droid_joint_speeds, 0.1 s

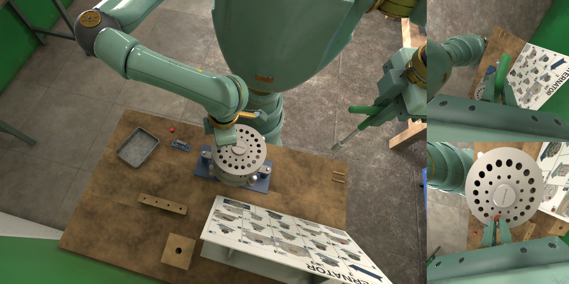R joints 91 27 -95 111 -129 102 117, 401 -74 970, 0 0 -100, 89 45 0, 9. L joints 110 54 -76 124 160 -133 -134, 359 219 1171, 0 -1 -100, 97 23 0, 14. Torso joints 358. Base. Camera 675 -20 1574, -40 -11 -91, -28 96 0

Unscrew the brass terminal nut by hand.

[0.23, -0.02, -0.26, 0.02, 0.26, -0.29, -1.85, 1.00, 0.00, 0.00, 0.00, 0.00, 0.00, 0.00, 0.00, 1.00, 0.000, 0.000, 0.000, 0.00]
